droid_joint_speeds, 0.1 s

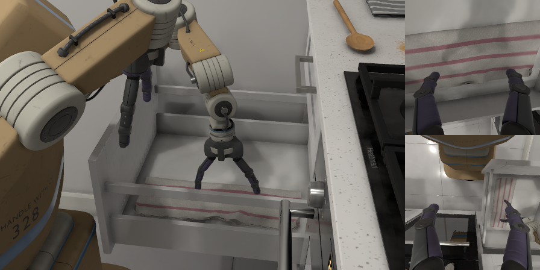R joints 164 -17 -114 47 56 116 -151, 327 44 834, -12 0 -99, 0 100 0, 126, tips 0 -74 146, 0 74 147. L joints -46 141 65 111 -71 9 -24, 466 276 501, 9 -3 -100, 99 -7 9, 126, tips 0 74 146, 0 -74 146. Torso joints 59. Camera 543 -623 1245, -13 83 -55, 99 15 0

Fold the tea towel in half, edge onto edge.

[0.04, 0.00, 0.06, -0.05, -0.11, 0.06, -0.06, 0.00, 0.000, 0.000, 0.000, 0.000, 0.000, 0.000, 0.36, 0.11, -0.52, 0.15, 0.31, 0.23, 0.24, 0.00, 0.000, 0.000, 0.000, 0.000, 0.000, 0.000, -0.020]
